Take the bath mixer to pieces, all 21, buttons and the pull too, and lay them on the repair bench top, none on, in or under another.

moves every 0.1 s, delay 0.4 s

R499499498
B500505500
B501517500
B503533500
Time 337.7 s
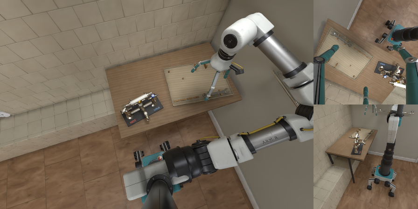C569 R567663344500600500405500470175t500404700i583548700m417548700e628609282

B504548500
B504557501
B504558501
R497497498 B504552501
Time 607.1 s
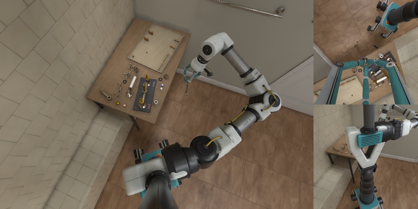C569 R550704369479598496404479481000t500496699i504503700m496503700e625658313

hold
B501498502
B502493508
B504485517
B506477527
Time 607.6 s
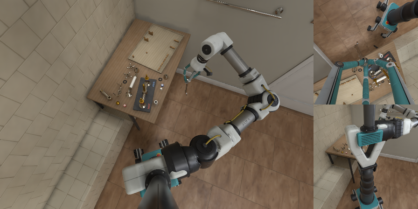C569 R549704370479598496404479481000t500496699i504503700m496503700e625659314

R503500500 B508469535
B510462543
B512456551
B515451558
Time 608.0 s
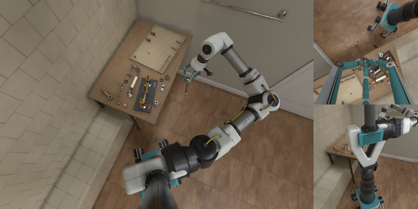C569 R551704371480598496404479481000t500496699i504503700m496503700e628659315

B516447563
B518443568
B519439572
B520436575
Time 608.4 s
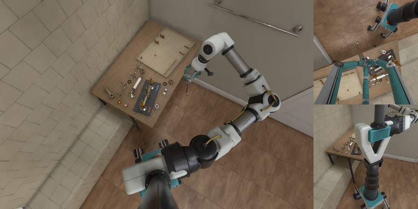C569 R551704371479598496404479481000t500496699i504503700m496503700e627659314

B520435577
B521434577
B521435577
B520436576
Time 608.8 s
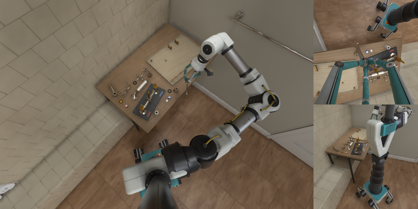C569 R551704370479598496404479481000t500496699i504503700m496503700e626659314

B519438573
B518441569
B517445564
B515450559
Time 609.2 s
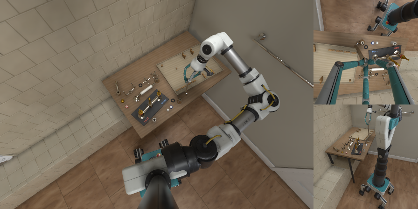C569 R549704370479598496404479481000t500496699i504503700m496503700e625659314

B513455553
B511462545
B509468537
B507476529
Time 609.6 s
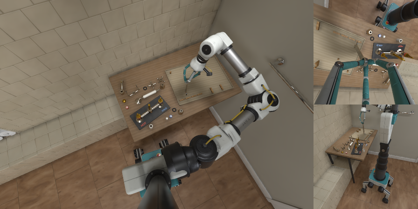C570 R549704369479598496404479481000t500496699i504503700m496503700e624659313

B505483521
B503491511
hold
hold
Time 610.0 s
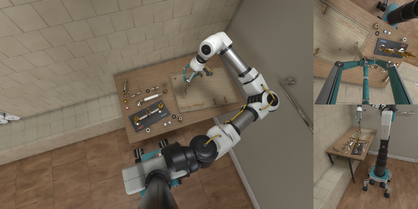C570 R548704369479598496404479481000t500496699i504503700m496503700e623659313

hold
hold
hold
hold
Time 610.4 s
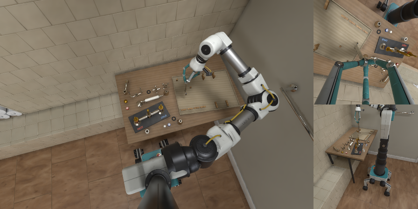C570 R548704369479598496404479481000t500496699i504503700m496503700e623659314

hold
hold
hold
R503498498
